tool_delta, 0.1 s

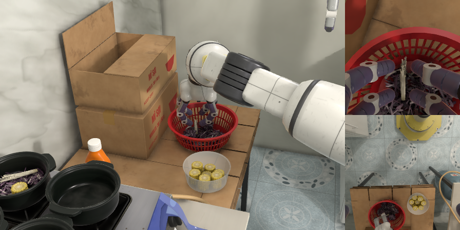R 477 399 1180, 0 100 0, -33 0 -94, 202, tips 29 -117 235, 29 116 235, -29 116 235, -29 -116 235. L 57 950 1505, -5 94 33, 100 6 0, 27, tips 29 26 235, 29 -26 234, -29 -26 234, -29 26 234. Camera 1039, -3 53 85, 100 5 0

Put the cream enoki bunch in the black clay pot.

R500500500 L499500502500500500501t500500500i500499500m500499500r500501500
